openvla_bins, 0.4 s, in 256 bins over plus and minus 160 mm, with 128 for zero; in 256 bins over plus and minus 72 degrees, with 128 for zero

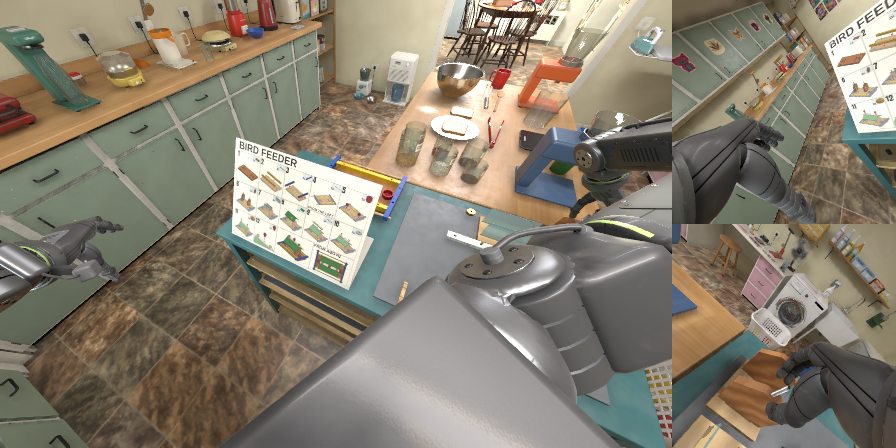R 633 -15 570, 0 61 79, 90 35 -27, 32, tips 13 17 104, 20 62 106, 5 62 105, -8 34 56, -18 33 50. L -417 51 422, -9 40 91, 33 88 -35, 81, tips 13 10 103, 18 -89 104, 3 -90 105, -11 -90 102, -24 -88 86. Base. Head -35 52. Camera 600, 0 -61 -79

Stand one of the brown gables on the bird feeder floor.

128 139 142 128 129 127 102 128 128 128 128 128 128 128 128 128 128 128 127 128 128 128 128 128 128 128 128 128 255 128 128 128 128 128 128 128 128 128 128 128 128 128 128 128 128 128 128 128 128
